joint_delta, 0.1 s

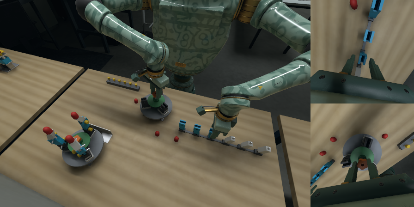R joints 104 19 -110 105 -111 85 -91, 415 -50 130, 0 -1 -100, -50 -87 1, 28. L joints 93 44 -107 98 110 -85 -9, 481 232 73, 1 0 -100, -100 -1 -1, 41. Torso joints 364. Base. Camera 825 109 615, -58 -23 -79, -35 94 -2

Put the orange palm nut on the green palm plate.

R496503500502498494497472 L493498500495493506497500
